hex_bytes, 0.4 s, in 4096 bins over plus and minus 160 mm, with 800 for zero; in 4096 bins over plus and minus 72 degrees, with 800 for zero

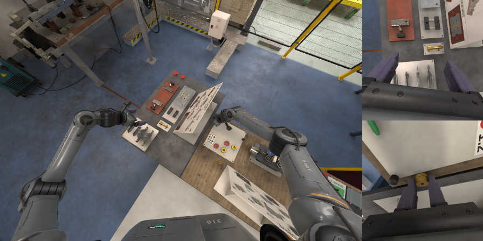R 262 909 344, -12 97 20, -64 8 -76, 26. L -257 682 289, 38 84 40, 69 3 -72, 94. Camera 931, 0 93 36, 100 0 0

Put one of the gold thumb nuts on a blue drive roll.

8AF7B85617E98516ADFFB800800800800800800000
